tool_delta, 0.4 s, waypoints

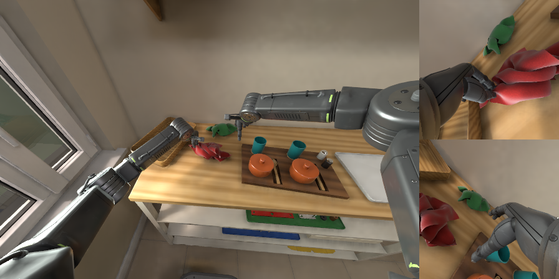R 131 397 495, 0 100 0, 6 0 100, 81, tips 12 -11 103, 20 89 104, 5 89 105, -8 34 55, -17 33 50. L -75 503 513, 0 100 0, -20 0 -98, 0, tips 12 -33 105, 21 -40 105, 5 -42 105, -8 -36 47, -18 -35 43. Base. Head 4 42. Camera 1419, 0 67 74, 100 0 0

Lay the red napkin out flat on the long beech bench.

R500500500t500500500i499500500m500500500l500500500 L499533500500500500500t504469484i493515493m498515491r500500500l500500500 B526496499
